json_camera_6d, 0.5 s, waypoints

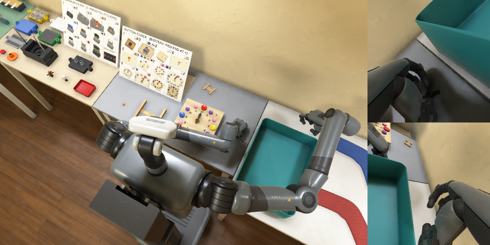R 582 21 1237, 4 46 89, -42 -80 43, 18, tips 17 22 108, 26 70 109, 6 44 75, -13 40 66. L 288 59 1396, 4 45 89, -60 72 -34, 10, tips 17 -28 108, 26 -65 109, 6 -43 75, -13 -40 67. Base. Camera 1283, -4 -45 -89
{"right": {"position": [0.582, 0.021, 1.237], "rotation": [-0.908, 0.387, -0.161, -0.418, -0.801, 0.429], "gripper": 0.018, "thumb": [0.017, 0.022, 0.108], "index": [0.026, 0.070, 0.109], "middle": [0.006, 0.044, 0.075], "ring": [-0.013, 0.040, 0.066]}, "left": {"position": [0.288, 0.059, 1.396], "rotation": [0.798, 0.524, -0.299, -0.602, 0.723, -0.338], "gripper": 0.010, "thumb": [0.017, -0.028, 0.108], "index": [0.026, -0.065, 0.109], "middle": [0.006, -0.043, 0.075], "ring": [-0.013, -0.040, 0.067]}, "base": [0.000, 0.000, 0.000]}

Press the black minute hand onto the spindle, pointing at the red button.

{"right": {"position": [0.583, 0.021, 1.237], "rotation": [-0.908, 0.387, -0.161, -0.418, -0.801, 0.430], "gripper": 0.019, "thumb": [0.017, 0.022, 0.108], "index": [0.026, 0.070, 0.109], "middle": [0.006, 0.044, 0.075], "ring": [-0.013, 0.040, 0.066]}, "left": {"position": [0.288, 0.059, 1.395], "rotation": [0.797, 0.525, -0.297, -0.603, 0.722, -0.340], "gripper": 0.005, "thumb": [0.017, -0.028, 0.108], "index": [0.025, -0.059, 0.109], "middle": [0.006, -0.044, 0.074], "ring": [-0.013, -0.040, 0.067]}, "base": [0.000, 0.000, 0.000]}
